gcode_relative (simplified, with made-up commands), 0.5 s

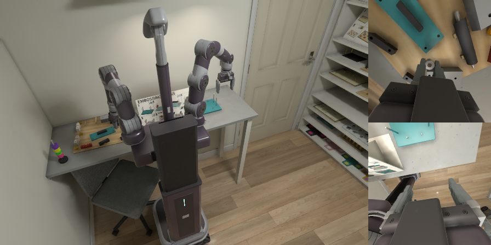R 231 -471 274, 0 0 -100, 0 -100 0, 94. L 405 284 67, 12 13 -98, 74 -67 1, 23. Base. Camera -912 182 1094, 73 -22 -65, -33 -94 -5

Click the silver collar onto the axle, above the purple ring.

T2 G91 G1 X-15.5 Y49.8 Z55.5 A0.0 B0.4 C-1.1 S0.4
